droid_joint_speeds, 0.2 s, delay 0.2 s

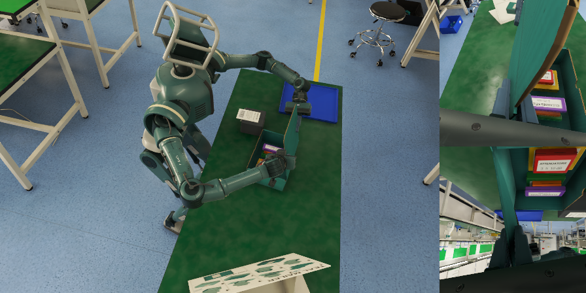R joints 79 49 -77 94 -58 52 -66, 525 -85 193, 14 82 -56, -97 0 -25, 8. L joints 71 47 -67 93 116 -57 -66, 526 88 190, 13 -82 -55, -97 2 -25, 10. Torso joints 330. Base. Camera 538 -976 1215, -21 62 -76, 93 36 3

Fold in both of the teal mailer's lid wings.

[0.00, 0.00, 0.00, 0.00, 0.00, 0.00, 0.00, 0.94, -0.01, 0.04, 0.01, 0.02, 0.01, -0.02, -0.01, 0.78, 0.000, 0.000, 0.000, 0.00]
